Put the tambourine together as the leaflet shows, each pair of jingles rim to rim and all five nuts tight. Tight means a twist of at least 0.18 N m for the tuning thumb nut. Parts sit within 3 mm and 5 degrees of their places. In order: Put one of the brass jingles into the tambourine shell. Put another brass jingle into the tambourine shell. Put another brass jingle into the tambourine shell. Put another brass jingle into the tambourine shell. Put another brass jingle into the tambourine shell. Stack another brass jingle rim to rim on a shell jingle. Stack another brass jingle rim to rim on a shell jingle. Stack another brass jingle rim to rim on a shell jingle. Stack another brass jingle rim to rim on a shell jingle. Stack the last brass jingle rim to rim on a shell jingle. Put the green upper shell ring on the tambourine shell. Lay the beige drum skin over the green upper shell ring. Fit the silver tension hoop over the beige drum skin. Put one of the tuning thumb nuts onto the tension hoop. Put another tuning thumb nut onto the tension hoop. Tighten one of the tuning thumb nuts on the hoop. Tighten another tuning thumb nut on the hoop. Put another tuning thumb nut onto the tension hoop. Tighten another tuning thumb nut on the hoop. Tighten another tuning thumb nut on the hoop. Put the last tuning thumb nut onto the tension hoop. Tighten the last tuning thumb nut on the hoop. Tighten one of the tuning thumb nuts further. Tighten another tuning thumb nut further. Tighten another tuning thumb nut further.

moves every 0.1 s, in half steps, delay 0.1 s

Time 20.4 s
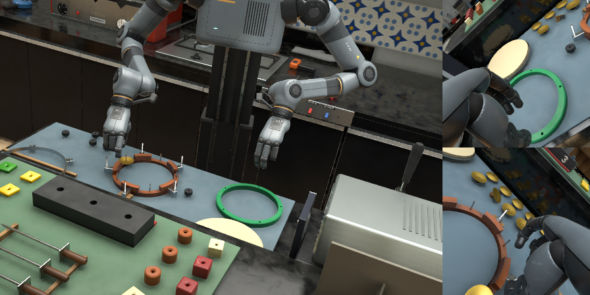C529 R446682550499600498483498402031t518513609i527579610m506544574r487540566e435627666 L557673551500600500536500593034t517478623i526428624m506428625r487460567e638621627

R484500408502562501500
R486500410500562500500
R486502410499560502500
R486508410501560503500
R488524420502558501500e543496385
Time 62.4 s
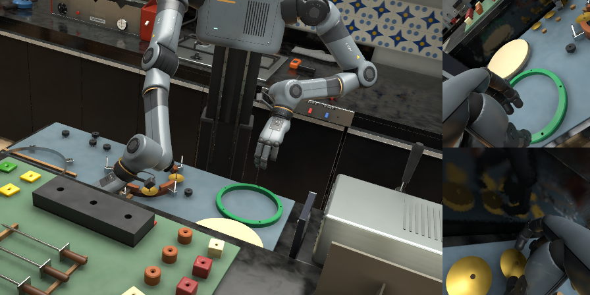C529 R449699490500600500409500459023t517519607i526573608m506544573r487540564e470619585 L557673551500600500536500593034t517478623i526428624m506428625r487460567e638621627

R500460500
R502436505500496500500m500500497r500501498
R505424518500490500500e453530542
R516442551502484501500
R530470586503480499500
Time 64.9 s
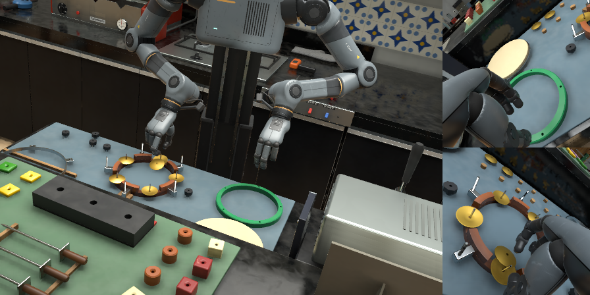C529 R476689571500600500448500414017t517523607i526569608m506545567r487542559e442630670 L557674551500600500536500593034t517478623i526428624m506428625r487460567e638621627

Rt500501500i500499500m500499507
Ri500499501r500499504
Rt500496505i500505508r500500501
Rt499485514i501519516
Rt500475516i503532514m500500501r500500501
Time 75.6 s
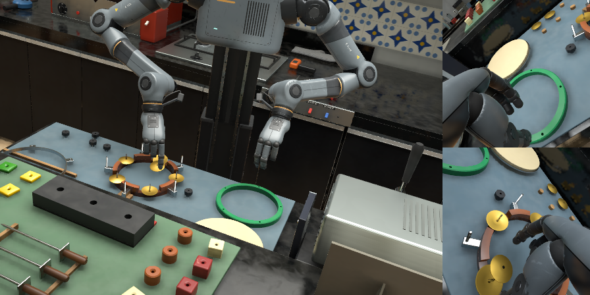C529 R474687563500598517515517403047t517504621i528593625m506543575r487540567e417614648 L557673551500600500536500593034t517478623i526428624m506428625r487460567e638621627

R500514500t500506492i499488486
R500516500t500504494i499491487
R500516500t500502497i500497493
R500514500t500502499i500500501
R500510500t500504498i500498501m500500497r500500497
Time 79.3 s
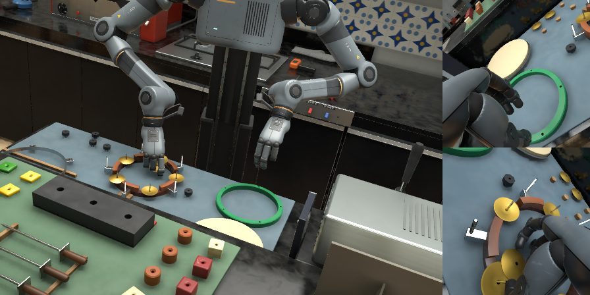C529 R475698562498598522515522404029t517515608i527578609m506544575r487540567e420619645 L557673551500600500536500593034t517478623i526428624m506428625r487460567e638621627

hold
R501500498
hold
R500500496
R499502497
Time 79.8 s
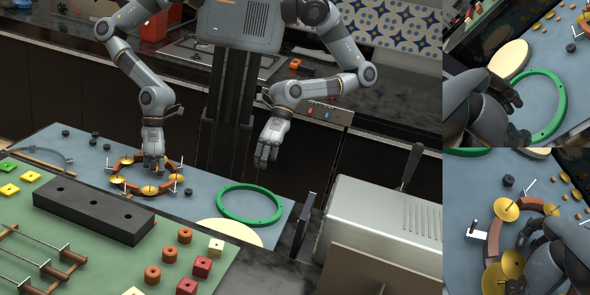C529 R475698562498598522515522404029t517515608i527578609m506544575r487540567e420619645 L557673551500600500536500593034t517478623i526428624m506428625r487460567e638621627

R501504498
R500504500
R500500500
hold
hold
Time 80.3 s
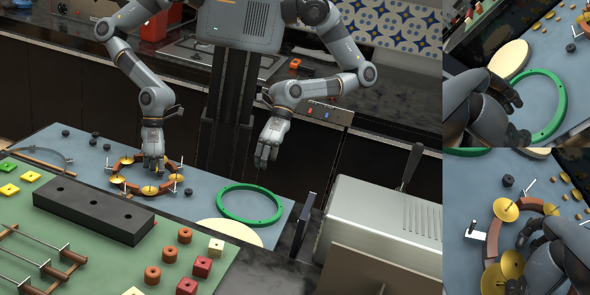C529 R475698562498598522515522404029t517515608i527578609m506544575r487540567e421620644 L557673551500600500536500593034t517478623i526428624m506428625r487460567e638621627

hold
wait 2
Rt500503499i500497500
Rt500509499i499491500
Rt500506500i500499500
Rt500503500i500498500m500500498r500500498
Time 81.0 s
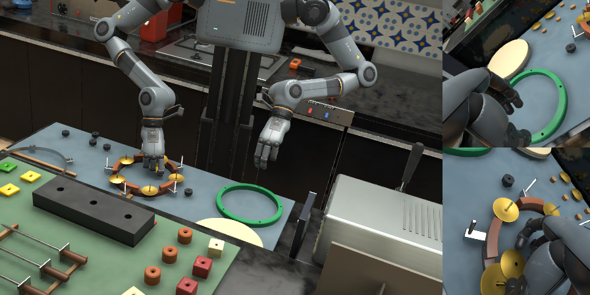C529 R475698562498598522515522404024t517518608i526574609m506544575r487540567e421620644 L557673551500600500536500593034t517478623i526428624m506428625r487460567e638621627

Ri500498499m500500497r500500497
Ri500496499m500500497
R500502500t501502499i500496499m500500497r500500497
R499504502t501503499m500500497r500500497
Ri500496499m500500497r500500497
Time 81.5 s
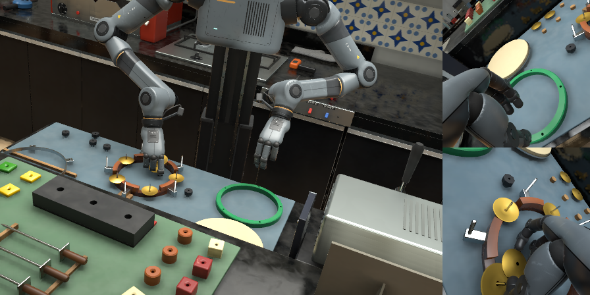C529 R475698562498598522515522404023t517519608i526574609m506544572r487540564e421620644 L557673551500600500536500593034t517478623i526428624m506428625r487460567e638621627

Rm500500497r500500497
Rm500500497r500501498
hold
hold
R500500500
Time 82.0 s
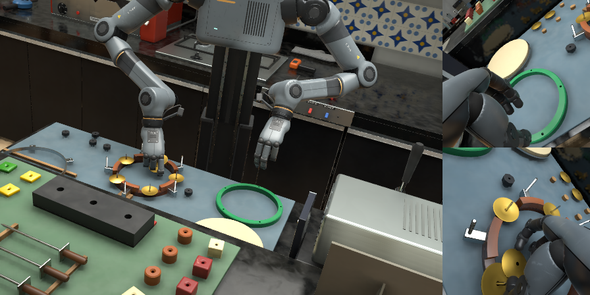C529 R475698562498598522515522404024t517519607i526574609m506544567r487541560e421620645 L557674551500600500536500593034t517478623i526428624m506428625r487460567e638621627

R498498499
R499494497
R498490495
R498484495
R499482497
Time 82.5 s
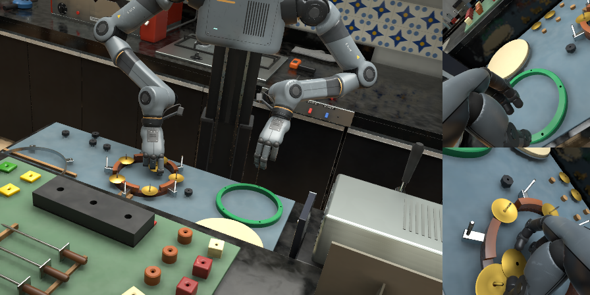C529 R474697561498598522515522404024t518519608i526574609m506544567r487541560e420619644 L557673551500600500536500593034t517478623i526428624m506428625r487460567e638621627

hold
R500496500
hold
hold
R500486500497504501500
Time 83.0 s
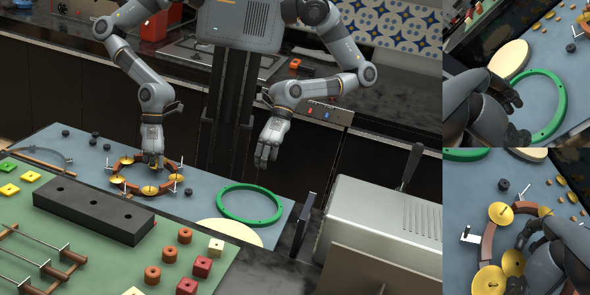C529 R474695561498598522515522404024t518519608i526574609m506544567r487541560e419618644 L557673551500600500536500593034t517478623i526428624m506428625r487460567e638621627

R502472501492508503500
R502468510486510507500
R506474520481512507500
R508486530481514507500
R510496537481514507500
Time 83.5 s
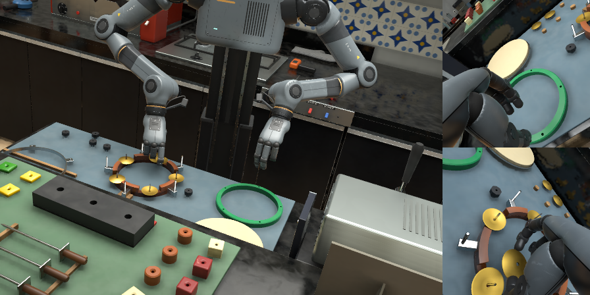C529 R475688563495599511505511401023t518519608i526574609m506544567r487541560e421619653 L557674551500600500536500593034t517478623i526428624m506428625r487460567e638621627

R511502538484512506500
R511506534487510505500
R506506520
hold
hold
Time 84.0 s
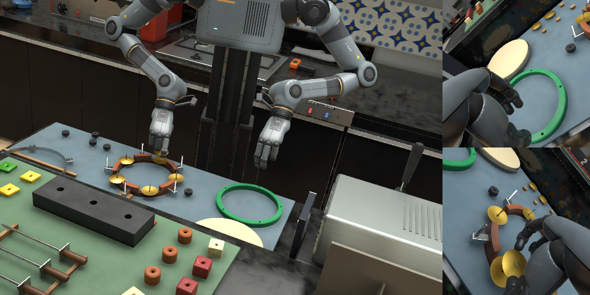C529 R477689571492600500497500400023t518519608i526574609m506544567r487541560e426621663 L557673551500600500536500593034t517478623i526428624m506428625r487460567e638621627

R500500500500500500500
R500500500
hold
hold
R500504500t499504499r500501499
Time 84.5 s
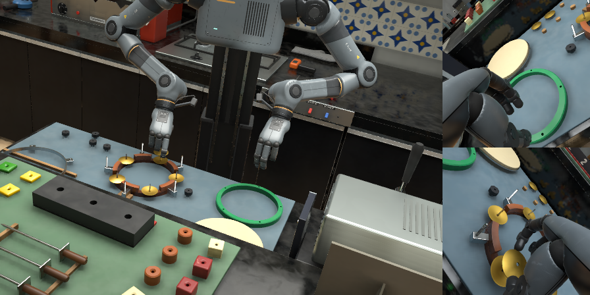C529 R477689571492600500497500400023t518519608i526574609m506544567r487541560e426621663 L557673551500600500536500593034t517478623i526428624m506428625r487460567e638621627

R500508500
R500510500
R500512500
R502516501
R500516500
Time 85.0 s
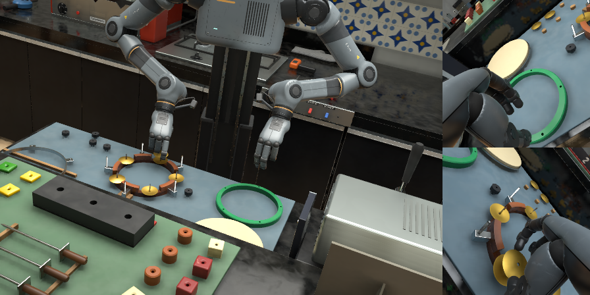C529 R477691571492600500497500400023t516519607i526574609m506544567r487542559e426621663 L557673551500600500536500593034t517478623i526428624m506428625r487460567e638621627

R500516500e501502494
R500516500t501503500i500497499
R500512500t500501500i500499500
R500506500t500499500i500501500
Rt500498500i500502500
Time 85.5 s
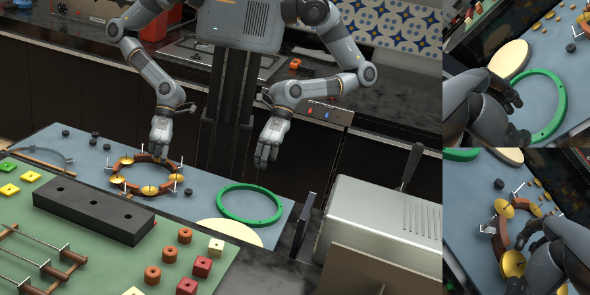C529 R477695571492600500497500400023t516519608i526574609m506544567r487542559e427622662 L557673551500600500536500593034t517478623i526428624m506428625r487460567e638621627

R500496500t500497500i500503500
R501476503t500495501i500505501m500500503r500499503
R499454497m500500506r500499505
R495442476t501498501i500502501m500500506r500498506
R490442449500498500500m500500505r500499505
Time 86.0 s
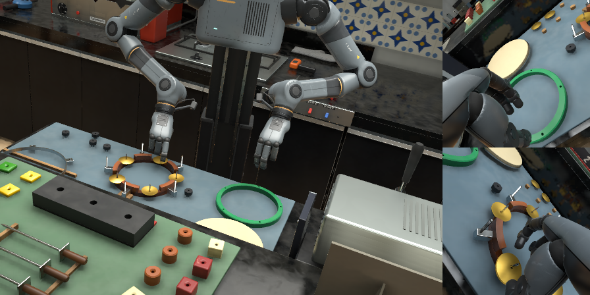C529 R477689570492600500497500400031t516514608i527579610m506544571r487541562e425621661 L557673551500600500536500593034t517478623i526428624m506428625r487460567e638621627

R485464421501496498500e485504436
R482488398e492512420
R481500391502498496500
R481500391500496496500
R480498393499496497500
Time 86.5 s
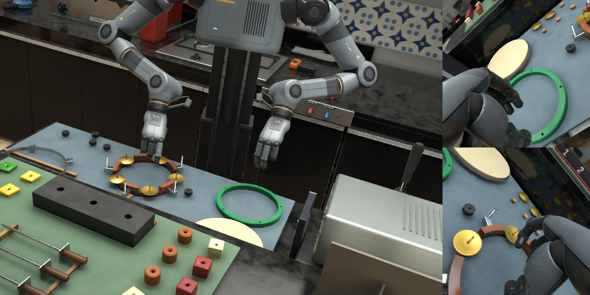C529 R473683545494600501499501400031t517514609i527579610m506544575r487540566e424623641 L557674551500600500536500593034t517478623i526428624m506428625r487460567e638621627

R481498395499496497500
R481500395499496497500e511496417
R480500393e515492417
R480500393499498497500
R480500393497496497500
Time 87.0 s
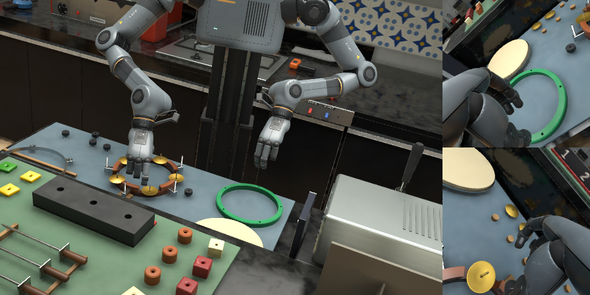C529 R468682519496600501502501400031t517514609i527579610m506544575r487540566e427623622 L557673551500600500536500593034t517478623i526428624m506428625r487460567e638621627

R482502393497496497500
R483508396499496497500
R484526409
R485544430498498499500
R491550457498498499500
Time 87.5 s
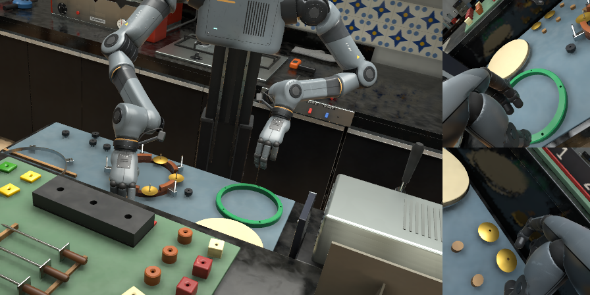C529 R464685490499600501506501400031t517514609i527579610m506544575r487540566e438619599 L557673551500600500536500593034t517478623i526428624m506428625r487460567e638621627

R495542476
R497524492
R497508501498500499500
hold
hold
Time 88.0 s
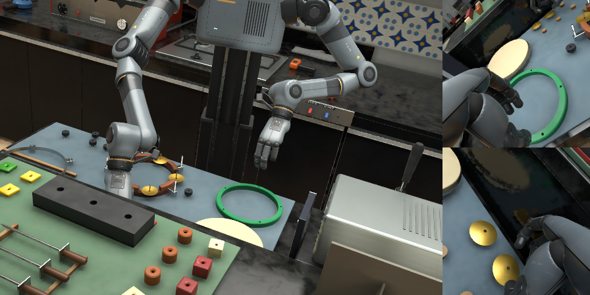C529 R463693483500600500507500400031t517514609i527579610m506544575r487540566e447618592 L557674551500600500536500593034t517478623i526428624m506428625r487460567e638621627

hold
hold
R501512498
R501522498
R503522499
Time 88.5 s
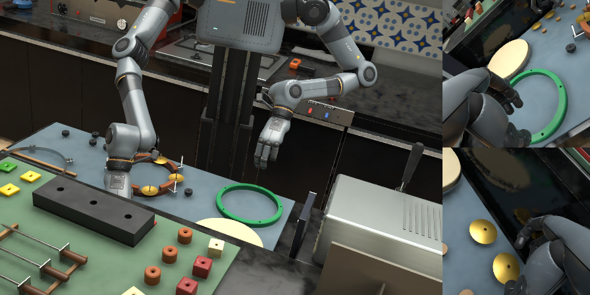C529 R462695483500600500507500400031t517514609i527579610m506544575r487540566e447618592 L557673551500600500536500593034t517478623i526428624m506428625r487460567e638621627

R500518500t500503499i500497499
R500512500t500508499i499492499
R500506500t500509500i500494500
R500502500t500503499i500497499m500500499r500500499
Rt501502499i500498498m500500497r500500497
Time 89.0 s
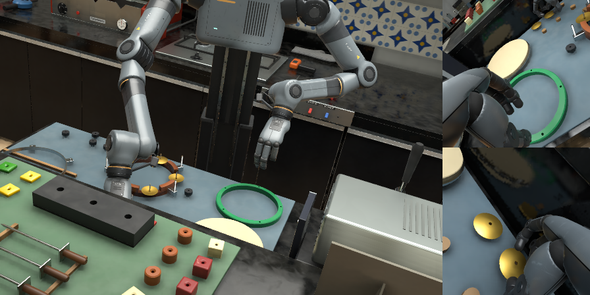C529 R462699483500600500507500400024t517519608i526574610m506544575r487540566e451618590 L557673551500600500536500593034t517478623i526428624m506428625r487460567e638621627

hold
R500500500t501503499i500497499m500500497r500500497
R500484500m500500497r500500497
R500464500
R501442503m500500497r500501498
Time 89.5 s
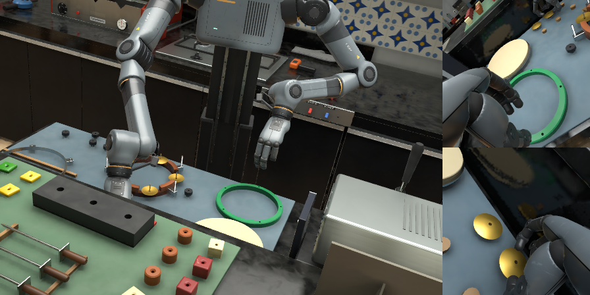C529 R462697483500600500507500400023t517519607i526573608m506544570r487541562e450619591 L557674551500600500536500593034t517478623i526428624m506428625r487460567e638621627

R501430512e449488521
R510442542500498500500
R519464574
R525484595
R526494599
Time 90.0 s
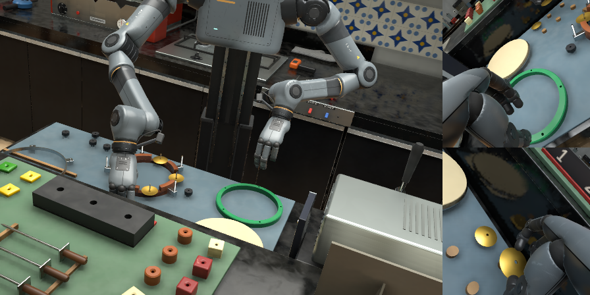C529 R465683491500600500507500400022t518520607i526573609m506544567r487541560e436619601 L557674551500600500536500593034t517478623i526428624m506428625r487460567e638621627

R527502600
R527506596503498499500
R523516585
R519524574e487508553
R515528555
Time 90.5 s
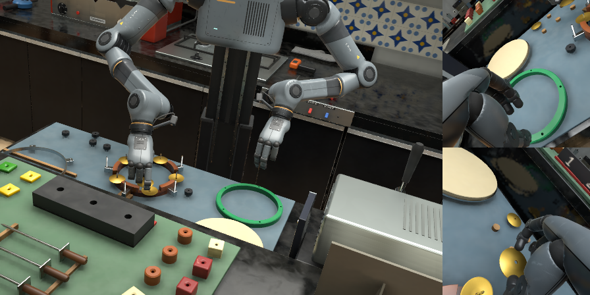C529 R471683517500600500508500400022t518520607i526573609m506544567r487541560e428623621 L557673551500600500536500593034t517478623i526428624m506428625r487460567e638621627

R509528533
R506518516
hold
hold
hold
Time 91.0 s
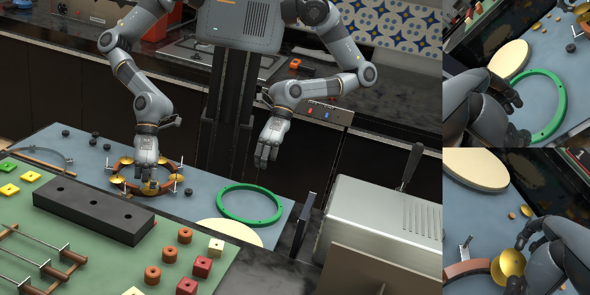C529 R474689526500600500508500400022t518520607i526573609m506544567r487541560e428625628 L557673551500600500536500593034t517478623i526428624m506428625r487460567e638621627

R497504501
R497508503
R499512502
R500514500
R500516500
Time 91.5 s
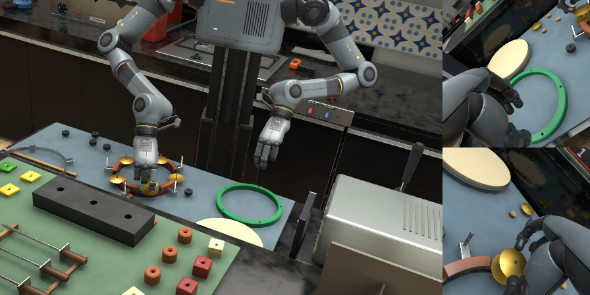C529 R473691526500600500508500400022t518520607i526573609m506544567r487541560e428626628 L557673551500600500536500593034t517478623i526428624m506428625r487460567e638621627

R502516501
R502516501
R499516502t500503500r500500499
R497512501t500501500i500499500m500500501r500500501
R500506500t500497501i500503501m500500505r500499504
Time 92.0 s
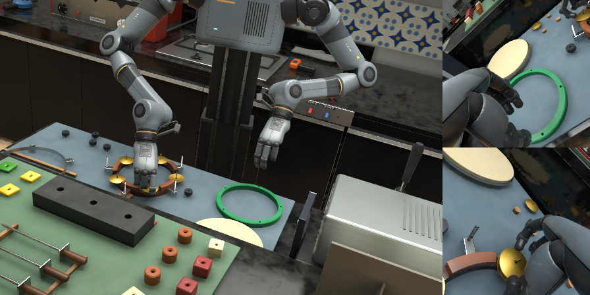C529 R473695526500600501508501400022t517520607i526573609m506544567r487541560e430627628 L557673551500600500536500593034t517478623i526428624m506428625r487460567e638621627

Rt500494502i501505502m500500506r500500506
R500496500t500494502i501506502m500500506r500499505
R500476500t500496501
R500454496i500501500
R502442477500496500500
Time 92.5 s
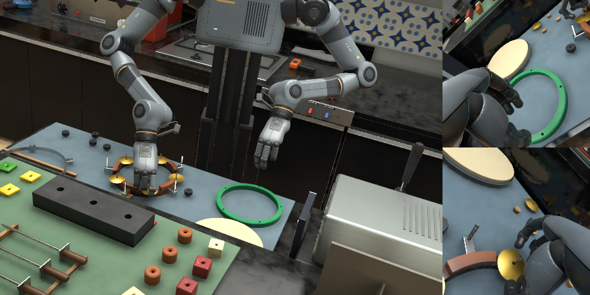C529 R473692526500600500508500400031t517514610i527579611m506543575r487540566e428626628 L557674551500600500536500593034t517478623i526428624m506428625r487460567e638621627

R505442454500494500500
R508462424500494500500
R509488401500492500500e526484413
R511498393500490500500e535482406
R511500393500492500500e544482408
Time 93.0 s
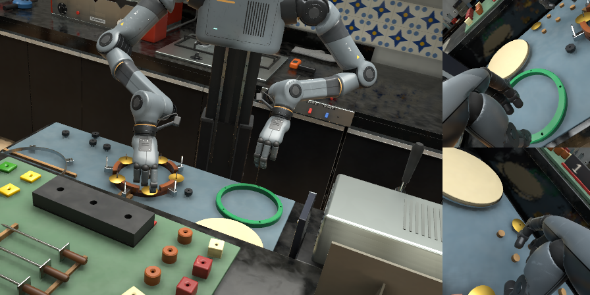C529 R475682511500600500513500401031t517513609i527579611m506544575r487540566e430622614 L557673551500600500536500593034t517478623i526428624m506428625r487460567e638621627

R510502395500492500500e554478410
R511506397498492499500e563474412
R509526412497492501500e574476424
R506544433497492501500
R504548456
